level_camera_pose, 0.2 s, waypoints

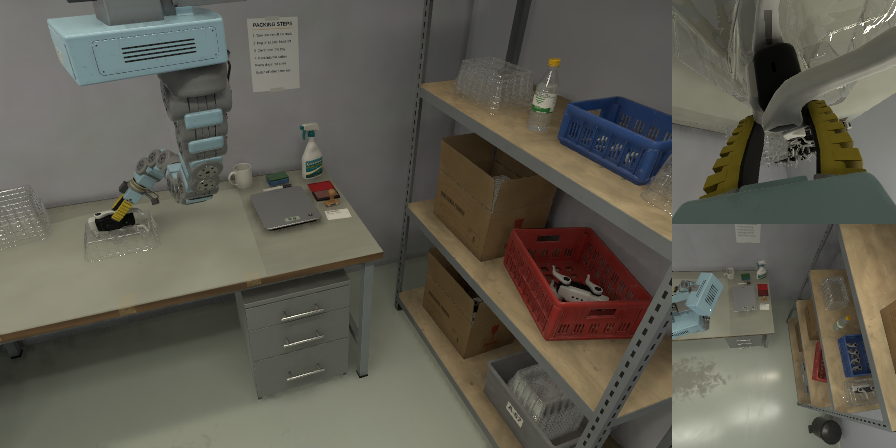R -830 934 1456, -66 70 -26, 36 0 -93, 51. Base. Camera 1043, 0 56 83, 100 0 0
R293734614434570474536500407051 B500500500

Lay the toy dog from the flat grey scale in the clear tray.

R293736614434571475535500406042
